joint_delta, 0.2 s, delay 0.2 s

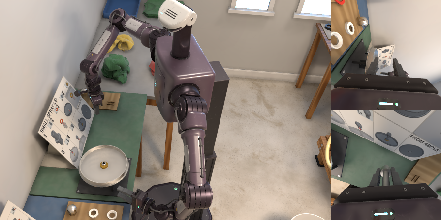R joints 84 66 -118 107 -58 -11 -63, 388 -321 146, 0 0 -100, 19 -98 0, 29. L joints 17 61 -105 86 71 31 -27, 347 226 161, 74 -67 0, 0 0 100, 41. Torso joints 933. Base. Camera 440 1072 1476, -22 -69 -69, -97 25 5

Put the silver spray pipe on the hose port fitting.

R489343502524486468503472 L498497501495502501502500 T501
